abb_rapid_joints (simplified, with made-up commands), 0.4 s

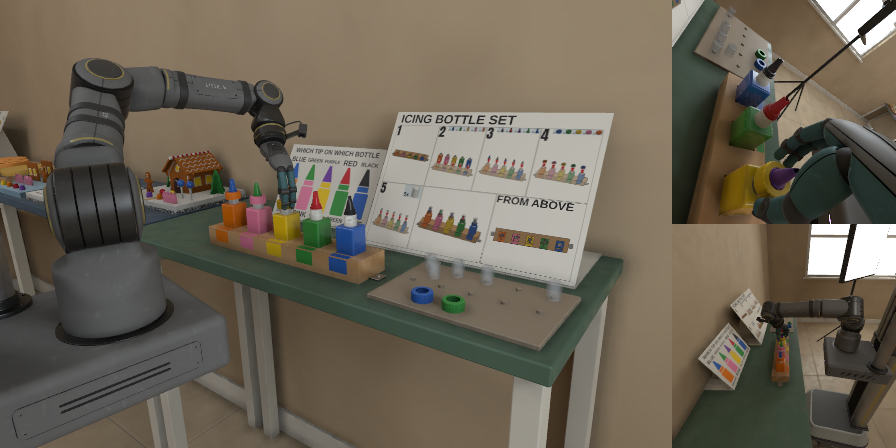R joints 104 -56 103 87 20 95 112, 424 110 115, 0 0 -100, -42 -91 0, 42, tips 13 12 104, 20 66 105, 6 67 105. Torso joints 510. Base. Camera -97 -661 329, 62 74 -28, 76 -65 -4
MoveAbsJ [104.1,-55.7,103.0,86.9,20.4,94.8,111.6], v10, fine, tool0;
g_MoveTo 41.8;
Set_thumb [12.6,12.0,104.4];
Set_index [20.4,66.0,105.4];
Set_middle [5.6,66.7,105.2];
Set_torso [509.8];
Set_base [0.0,0.0,0.0];

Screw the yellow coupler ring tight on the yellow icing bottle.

MoveAbsJ [90.5,-48.2,99.8,100.5,11.1,74.3,93.4], v150, fine, tool0;
Set_thumb [12.6,12.1,104.4];
Set_index [20.4,66.1,105.4];
Set_middle [5.6,66.8,105.2];
Set_base [0.0,-0.3,0.0];
